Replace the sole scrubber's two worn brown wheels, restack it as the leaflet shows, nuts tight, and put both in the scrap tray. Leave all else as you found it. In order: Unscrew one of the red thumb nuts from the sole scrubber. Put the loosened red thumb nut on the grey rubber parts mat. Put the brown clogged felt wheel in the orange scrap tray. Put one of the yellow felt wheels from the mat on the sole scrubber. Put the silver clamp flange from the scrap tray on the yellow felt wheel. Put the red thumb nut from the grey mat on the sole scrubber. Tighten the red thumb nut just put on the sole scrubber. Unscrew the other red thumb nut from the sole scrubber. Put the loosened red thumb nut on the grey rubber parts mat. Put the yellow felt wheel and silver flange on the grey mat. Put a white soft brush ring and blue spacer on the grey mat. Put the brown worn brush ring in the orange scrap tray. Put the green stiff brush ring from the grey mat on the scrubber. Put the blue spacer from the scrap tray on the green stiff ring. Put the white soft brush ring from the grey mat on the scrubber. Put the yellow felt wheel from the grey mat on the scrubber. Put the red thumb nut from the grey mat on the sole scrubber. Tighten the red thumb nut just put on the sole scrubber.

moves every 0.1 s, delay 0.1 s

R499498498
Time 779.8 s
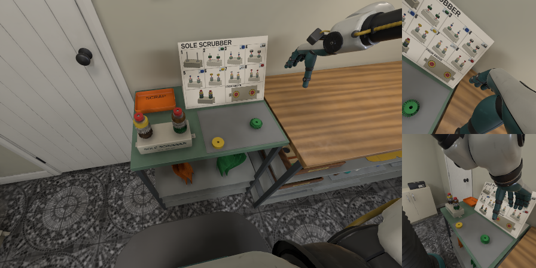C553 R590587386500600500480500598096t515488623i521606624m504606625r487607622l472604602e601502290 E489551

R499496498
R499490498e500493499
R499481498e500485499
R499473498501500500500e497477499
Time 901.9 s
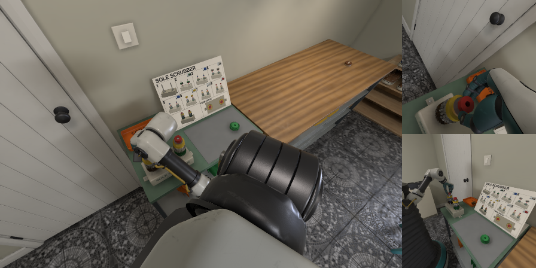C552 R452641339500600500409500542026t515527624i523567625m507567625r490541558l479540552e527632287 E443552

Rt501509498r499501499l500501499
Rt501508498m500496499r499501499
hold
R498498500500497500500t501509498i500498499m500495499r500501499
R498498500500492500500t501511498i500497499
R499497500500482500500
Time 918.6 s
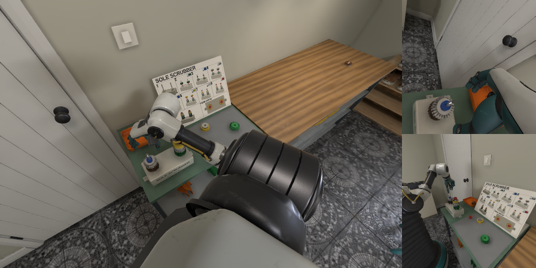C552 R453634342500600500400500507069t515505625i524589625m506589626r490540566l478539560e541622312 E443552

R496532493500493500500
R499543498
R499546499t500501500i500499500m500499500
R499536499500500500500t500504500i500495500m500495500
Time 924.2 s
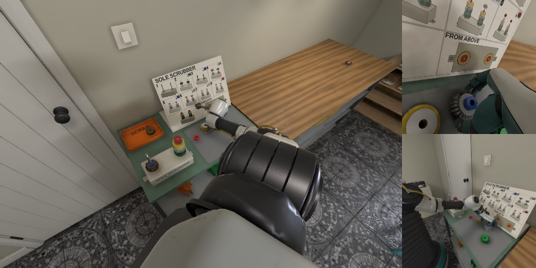C552 R527680420500600500521500598050t515514625i524579625m506579625r490542556l478542551e557607326 E443552

Rt500495500i500505500m500506500
Rt500491500i500510500m500510500r500498503l500499501
Rt500493500i500507500r500498506l501498505
Rt500496500i500504500m500504500l501499504
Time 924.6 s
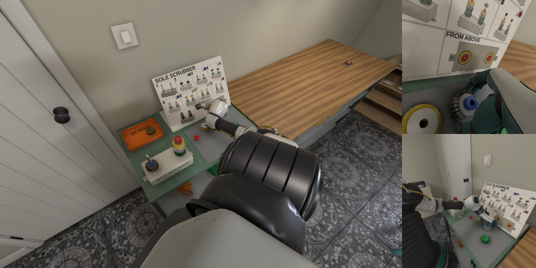C552 R527681420500600500521500598066t515506625i524587626m506588625r490541558l478541551e556607325 E443552

R499497499l501499506
R499484499r500500502
R499468499r500500502l501499503
R492456495r500500502l500500502
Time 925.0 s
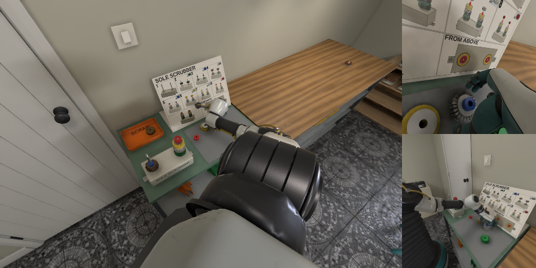C552 R527677420500600500521500598070t515504625i524589626m506590625r490540563l479539558e558606326 E443552

R482453488r500500502l500500501
R468456481r500500502
R458462476
R452467473
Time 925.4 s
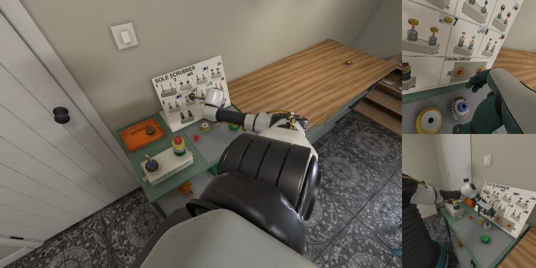C552 R518660415500600500521500598070t515504625i524589626m506590625r490540565l478539559e567595330 E443552

R452470472
R456473473499494500500
R463478475499488500500
R469481475500483500500
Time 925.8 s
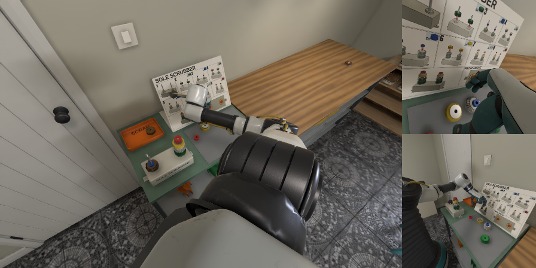C552 R501649404500600500516500599070t515504625i524589626m506590625r490540566l478539559e562600329 E443552

R472484475500480500500
R474485475500479500500
R474486475499479500500
R474486474499479500500
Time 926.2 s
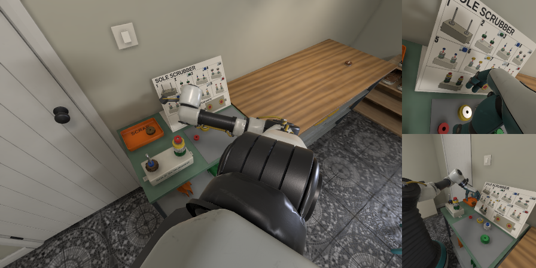C552 R490643394500600500489500599070t515504625i524589626m506590625r490540566l478539559e563600329 E443552

R475486473500479500500
R477487472500479500500
R479488471500479500500
R479488471499479501500
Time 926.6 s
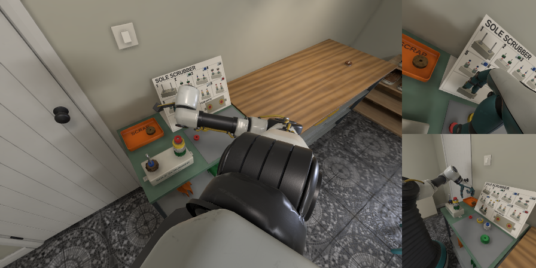C552 R481638384501600500461500592070t515504625i524589626m506590625r490540566l478539559e564599329 E443552

R479489471499479500500
R479490470500479500500
R479490469500479500500
R479489469500479500500
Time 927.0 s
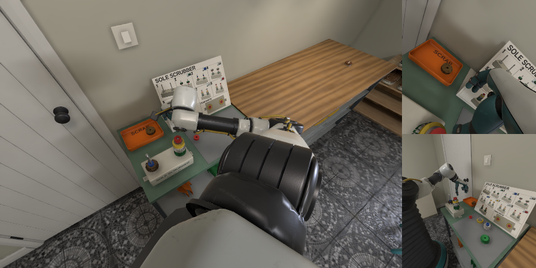C552 R473634372500600500436500577070t515504625i524589626m506590625r490540566l478539559e565598329 E443552

R478489470499480500500
R478489470499479501500
R479489470500479500500
R480491470500479500500
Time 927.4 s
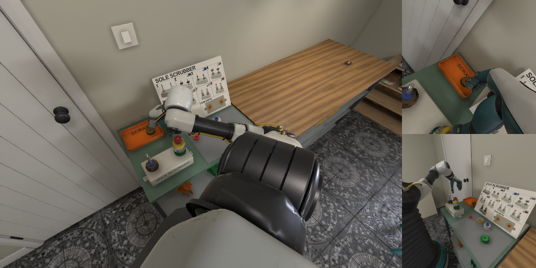C552 R465630360500600500417500555070t515504625i524589626m506590625r490540566l478539559e560605326 E443552

R479492468500479500500
R479496469499480500500
R479499469500480500500
R481506472500481500500
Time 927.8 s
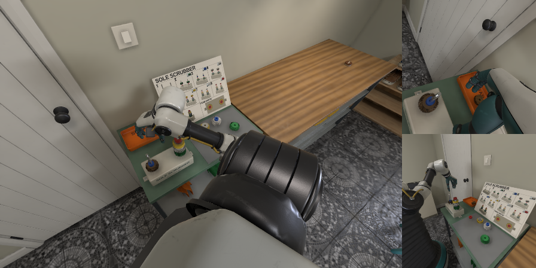C552 R457628348500600500404500529070t515504625i524589626m506590625r490540566l478539559e549615319 E443552

R483513476500482500500
R488522484500483500500
R491530490500484500500
R496543496500489500500
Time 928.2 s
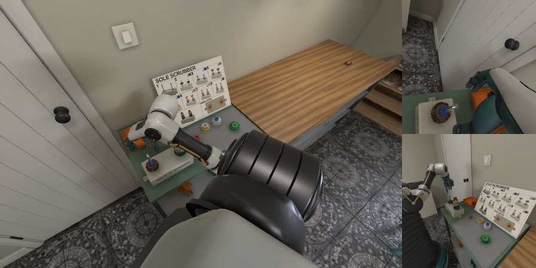C552 R452635340500600500400500505070t515504625i524589626m506590625r490540566l478539559e538624309 E443552

R499554499
R500556499
R499549497t500502500i500497500m500496500
R499533497t500504500i500496500m500495500
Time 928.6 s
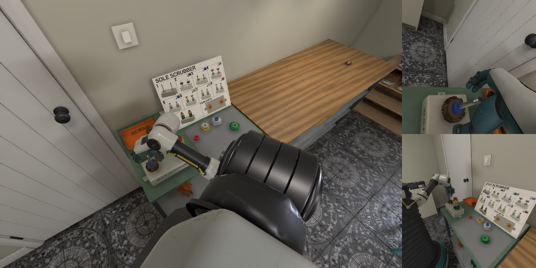C552 R451655339500600500400500498070t515504625i524589626m506589625r490540566l478539559e538627300 E443552

R499517498t500507500i500492500m500492500
R500506500t500510500i500490500m500493500
R500503500t500510500i500495500m500495500
Rt500503500i500496500m500495500
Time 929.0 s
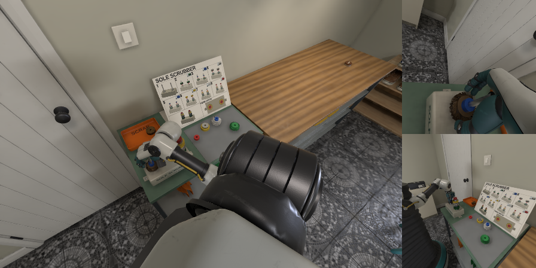C552 R451663339500600500400500498052t515512625i524579626m506581626r490540566l478539559e538629296 E443552

Ri500498500m500499500
Rt500505499i499496499m500497499r500500498l501500499
Rt500510499i499495500m500496499r500500497l501500497
Rt500510499
R500493499t500512499i500493499m500494499r500500497l501500497
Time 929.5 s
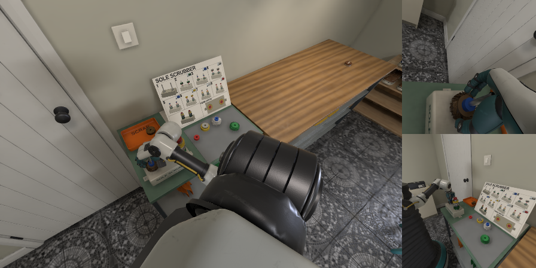C552 R451663339500600500400500498050t515513624i524578626m506578625r490540564l479539557e538629296 E443552

R500479499m500493499r500500497
R500463500t501512499l500500498
R499450500r500501497l500500498
R499445500
